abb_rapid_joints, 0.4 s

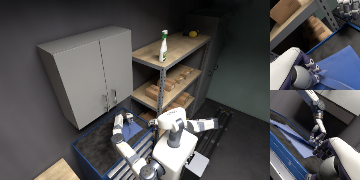R joints -53 61 19 131 1 0 50, 403 -284 51, 55 29 -78, 69 37 63, 51, tips 15 14 125, 21 80 126, 4 80 126, -12 80 121, -27 82 109. L joints 80 -9 -90 39 115 -55 -54, 606 -192 57, 0 -7 -100, 1 100 -7, 2, tips 12 -35 125, 22 -51 126, 1 -52 127, -13 -47 121, -28 -49 109. Torso joints 800. Base. Camera -165 576 1252, 55 -60 -59, -75 -66 -2
T_ROB_R: MoveAbsJ [-53.2,60.9,19.1,131.4,1.1,0.1,50.0], vmax, fine, tool0;
T_ROB_R: g_MoveTo 51.0;
T_ROB_R: Set_thumb [14.8,13.8,124.6];
T_ROB_R: Set_index [20.7,79.8,125.7];
T_ROB_R: Set_middle [4.4,79.7,125.5];
T_ROB_R: Set_ring [-12.2,80.3,121.5];
T_ROB_R: Set_little [-27.3,82.1,109.4];
T_ROB_L: MoveAbsJ [80.2,-9.1,-90.1,39.3,115.0,-55.0,-53.6], vmax, fine, tool0;
T_ROB_L: g_MoveTo 1.9;
T_ROB_L: Set_thumb [11.8,-34.7,125.0];
T_ROB_L: Set_index [21.9,-51.3,126.0];
T_ROB_L: Set_middle [1.0,-52.0,126.6];
T_ROB_L: Set_ring [-12.6,-46.8,121.4];
T_ROB_L: Set_little [-28.0,-49.1,109.1];
Set_torso [799.8];
Set_base [0.0,0.0,0.0];

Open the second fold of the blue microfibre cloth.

T_ROB_R: g_MoveTo 33.4;
T_ROB_R: Set_thumb [15.8,29.8,122.6];
T_ROB_R: Set_index [20.7,71.8,124.7];
T_ROB_R: Set_middle [4.4,75.7,124.5];
T_ROB_R: Set_ring [-12.2,75.2,121.5];
T_ROB_R: Set_little [-27.3,77.1,109.4];
T_ROB_L: MoveAbsJ [80.5,-9.0,-90.3,39.7,114.8,-54.8,-53.1], vmax, fine, tool0;
T_ROB_L: g_MoveTo 0.0;
T_ROB_L: Set_thumb [16.8,-50.7,119.0];
T_ROB_L: Set_index [20.9,-50.3,125.0];
T_ROB_L: Set_middle [4.0,-54.0,124.6];
T_ROB_L: Set_ring [-12.6,-54.8,121.4];
T_ROB_L: Set_little [-30.0,-59.1,110.1];
Set_base [0.0,0.1,0.0];
